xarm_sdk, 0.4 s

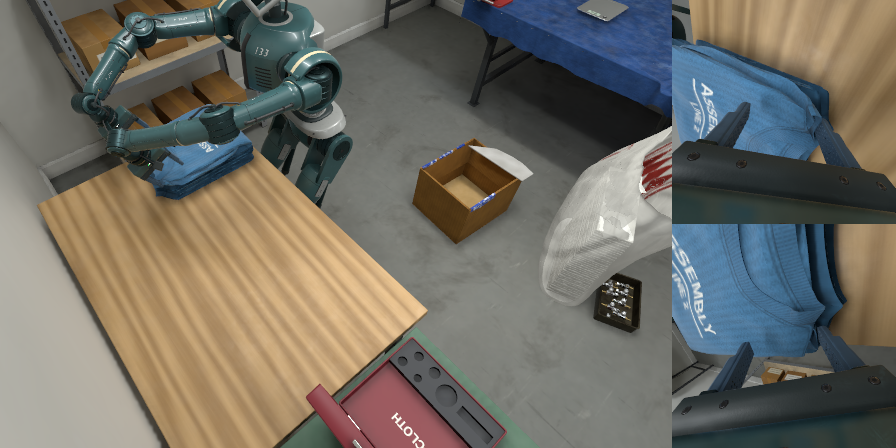R 509 -167 899, -45 2 -89, 89 7 -45, 83. L 494 37 899, -43 -10 -90, 89 7 -44, 84. Base. Camera 638 1107 1871, -36 -48 -80, -80 60 0
right.set_servo_cartesian([508.9, -167.2, 899.2, -153.1, -3.0, 93.2])
right.set_gripper_position(645)
left.set_servo_cartesian([493.9, 36.9, 899.4, -153.7, 3.1, 96.2])
left.set_gripper_position(645)
base.move(0.0, 0.0, 0.0)

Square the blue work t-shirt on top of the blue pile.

right.set_servo_cartesian([517.9, -166.7, 898.7, -159.4, -3.2, 93.5])
right.set_gripper_position(676)
left.set_servo_cartesian([503.2, 36.8, 897.9, -160.0, 3.1, 95.8])
left.set_gripper_position(676)
base.move(-0.1, 0.0, 0.0)
